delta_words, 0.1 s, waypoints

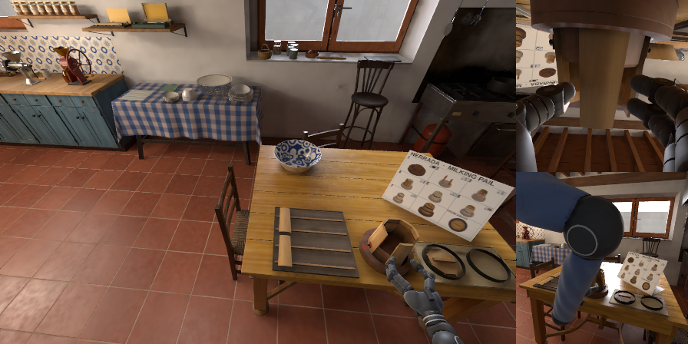R 570 832 389, 5 12 99, -100 2 5, 61, tips 0 -43 177, 15 41 178, -15 41 178. Base. Camera 1739, 0 66 75, 100 1 0

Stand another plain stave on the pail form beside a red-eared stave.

R right 1 up 16 near 6 tipnear 3 ccw 4 tipright 3 close 1t500501500i500500500m500500500 B500500500
